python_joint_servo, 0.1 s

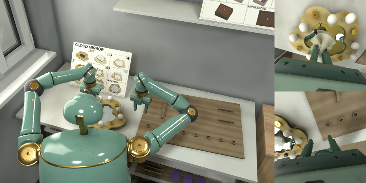R joints 129 62 -75 121 -123 144 32, 454 -276 142, 0 0 -100, -41 -91 0, 50. L joints 145 8 -108 80 -88 103 19, 563 3 125, 0 1 -100, -25 -97 0, 14. Torso joints 106. Base. Camera -585 -162 1163, 76 -7 -65, -7 -100 2
right.servo_j([2.251, 1.080, -1.306, 2.116, -2.153, 2.510, 0.565])
right.gripper.move(0.050)
left.servo_j([2.530, 0.131, -1.878, 1.395, -1.532, 1.793, 0.333])
left.gripper.move(0.014)
torso.move(0.106)
base.move(0.000, 0.000, 0.000)

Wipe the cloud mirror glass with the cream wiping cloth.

right.servo_j([2.251, 1.079, -1.306, 2.115, -2.153, 2.510, 0.565])
left.servo_j([2.486, 0.094, -1.867, 1.409, -1.543, 1.741, 0.408])
left.gripper.move(0.010)
